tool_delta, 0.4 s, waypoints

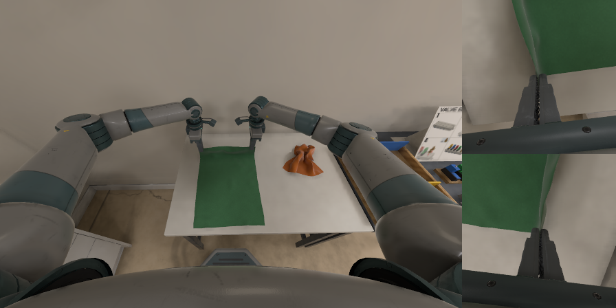R 114 643 546, 0 100 2, -1 -2 100, 3. L -163 643 534, 0 100 2, 2 2 -100, 3. Base. Head 0 52. Camera 716, 0 79 61, 100 0 0

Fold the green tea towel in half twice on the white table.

R500450459498500500497 L502548458502500500502 B500500500 E500500
